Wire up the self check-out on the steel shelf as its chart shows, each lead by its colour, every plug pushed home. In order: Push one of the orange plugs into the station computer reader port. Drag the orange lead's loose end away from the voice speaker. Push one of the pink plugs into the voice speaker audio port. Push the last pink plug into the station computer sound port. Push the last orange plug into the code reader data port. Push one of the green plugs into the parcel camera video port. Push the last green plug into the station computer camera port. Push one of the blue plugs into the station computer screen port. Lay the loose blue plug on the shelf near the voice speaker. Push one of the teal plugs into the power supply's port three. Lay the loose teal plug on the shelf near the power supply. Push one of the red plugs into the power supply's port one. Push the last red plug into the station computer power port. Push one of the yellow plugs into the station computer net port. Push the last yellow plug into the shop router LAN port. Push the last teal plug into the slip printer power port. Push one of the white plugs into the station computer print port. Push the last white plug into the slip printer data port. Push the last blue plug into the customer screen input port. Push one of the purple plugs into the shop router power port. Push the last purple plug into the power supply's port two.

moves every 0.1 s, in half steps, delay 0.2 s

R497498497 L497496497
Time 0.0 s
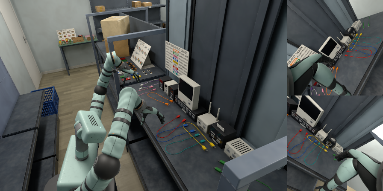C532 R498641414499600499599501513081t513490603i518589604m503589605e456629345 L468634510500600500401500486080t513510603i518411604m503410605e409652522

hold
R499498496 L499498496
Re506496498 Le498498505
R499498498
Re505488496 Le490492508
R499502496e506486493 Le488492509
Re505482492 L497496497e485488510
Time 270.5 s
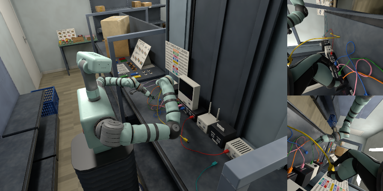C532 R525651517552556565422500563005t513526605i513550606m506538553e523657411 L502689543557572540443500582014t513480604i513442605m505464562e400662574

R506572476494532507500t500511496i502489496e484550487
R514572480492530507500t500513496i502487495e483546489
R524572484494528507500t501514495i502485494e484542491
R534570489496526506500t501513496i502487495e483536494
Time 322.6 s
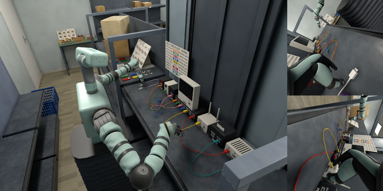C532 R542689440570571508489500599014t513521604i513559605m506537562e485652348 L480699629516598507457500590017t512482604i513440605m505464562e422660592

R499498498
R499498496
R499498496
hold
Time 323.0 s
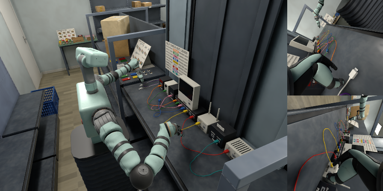C532 R543689440570571508489500599014t513521604i513559605m506537562e485652348 L480699629516598507457500590017t512482604i513440605m505464562e422660592

hold
L492508497503498497500
L487520494503498492500
L483534494506496487500
L481546494507494485500
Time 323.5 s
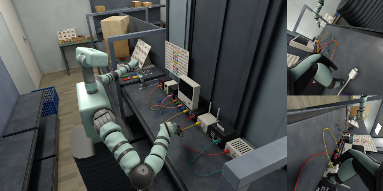C532 R543689440570571508489500599014t513521604i513559605m506537562e485652348 L479702629519598509457500590017t512482604i513440605m505464562e418663592

L485544495505496490500
L492534497502498495500
L497524497
L499514498
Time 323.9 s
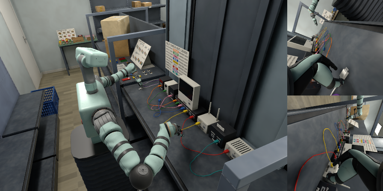C532 R542689440570571508489500599014t513521604i513559605m506537562e485652348 L477710628525596513454500589017t512482604i513440605m505464562e412671590

L499504498
hold
hold
Lt500497500i500501500
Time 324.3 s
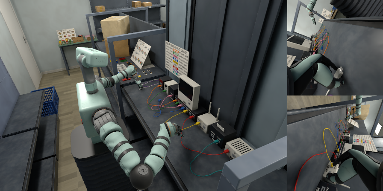C532 R543689440570571508489500599014t513521604i513559605m506537562e485652348 L477714628526596513454500589017t512482604i513440605m505464562e412672589

Lt500495500i500504500
Lt500495500
Lt500495500i500504500
Lt500496500i500504500
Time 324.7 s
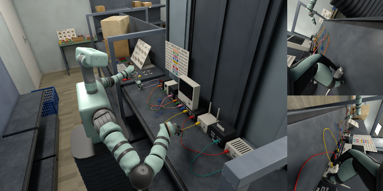C532 R543689440570571508489500599014t513521604i513559605m506537562e485652348 L477714628526596513454500589012t513478604i513442605m505464562e412672589

Lt500496500i500504500
Lt500496500i500504500
Lt500496500i500504500
Lt500498500i500501500
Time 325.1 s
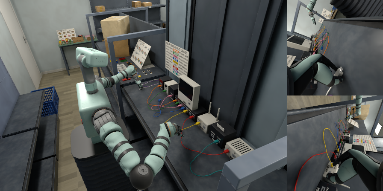C532 R543689440570571508489500599014t513521604i513559605m506537562e485652348 L477714628526596513454500589006t513474604i513446605m505464562e412672589

Lt501495498i501505498
Lt501489496i502511496m500500498
Lt502484494i503515494m500500497
Lt501485495i502514495
Lm500500497
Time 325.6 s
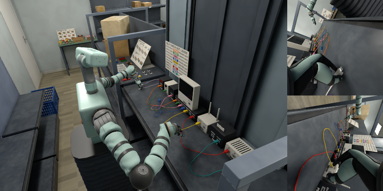C532 R543689440570571508489500599014t513521604i513559605m506537562e485652348 L477714628526596513454500589003t513472604i513448605m505464561e412672589

Lm500500497
hold
Lm500500497
hold
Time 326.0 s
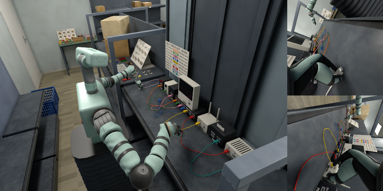C532 R543689440570571508489500599014t513521604i513559605m506537562e485652348 L477714628526596513454500589003t513471604i513448605m506464556e412672589

hold
Lt502486495m500500498
hold
L497496499
hold
Lm500499499
hold
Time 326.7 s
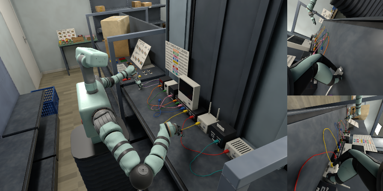C532 R543689440570571508489500599014t513521604i513559605m506537562e485652348 L476714628526596513454500589003t513471604i513448605m506463553e412672589

hold
L493494492500496500500
L490492485500492500500
L484488474499488498500
L479486463499482498500
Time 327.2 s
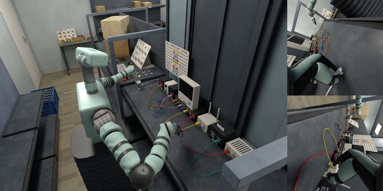C532 R543689440570571508489500599014t513521604i513559605m506537562e485652348 L476713627525596514452500588003t513471604i513448605m506462553e408673589

L475486452500478500500
L473484442500478500500e428526478
L476484436499476498500
L480486435497476499500
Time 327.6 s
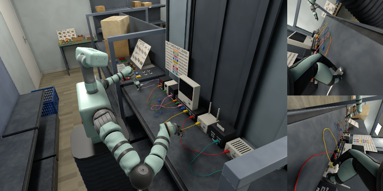C532 R543689440570571508489500599014t513521604i513559605m506537562e485652348 L471711619523596518440499580003t513471604i513448605m506462553e393678586

L483486432497476499500
R499498498 L486484430497478499500
L491482431500482500500
L493482432500484500500
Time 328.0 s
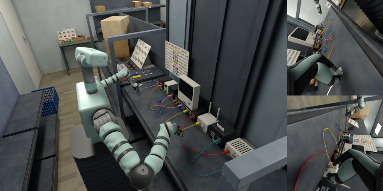C532 R543689440570571508489500599014t513521604i513559605m506537562e485652348 L467708604520595522426500567003t513471604i513448605m506462553e380682581

L495480431497486499500e478508487
L498480432497490499500e486508490
L500480438498492501500e492502495
L500482444498494501500
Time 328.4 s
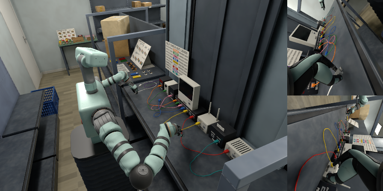C532 R543689440570571508489500599014t513521604i513559605m506537562e485652348 L466704587517595525418500557003t513471604i513448605m506462553e374683579

L501486459
L499490475500498500500
L498494488
L499496496
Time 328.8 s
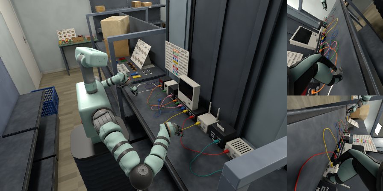C532 R543689439570571508489500599014t513521604i513559605m506537562e485652348 L467701579516596525416500554003t513471604i513448605m506462553e374682579

hold
hold
hold
hold
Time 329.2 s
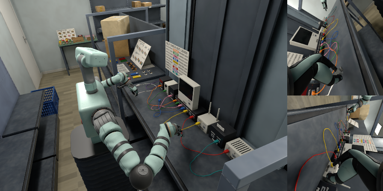C532 R543689440570571508489500599014t513521604i513559605m506537562e485652348 L467701578516596525416500554003t513471604i513448605m506462553e374682579

hold
B500497500
B501486500
B501470500
